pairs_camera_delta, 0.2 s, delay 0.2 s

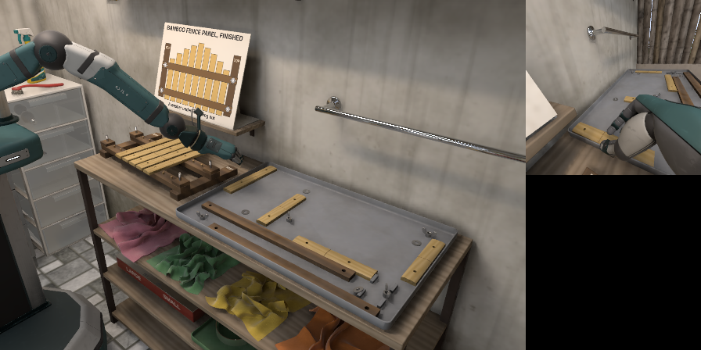R -84 -51 1334, 39 34 86, 82 30 -49, 5, tips 15 31 125, 16 59 126, 7 43 74. Base. Camera 650, 0 -89 -46

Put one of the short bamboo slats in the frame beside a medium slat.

position x=+40 y=+29 z=+19 rotation rx=-0.6 ry=+0.7 rz=-2.0 grip=-4 thumb thumb_x=+1 thumb_y=+6 thumb_z=-1 index index_x=+1 index_y=-7 index_z=-1 middle middle_x=+0 middle_y=+0 middle_z=+0 | base forward=+0 left=+0 turn_left=+0.0
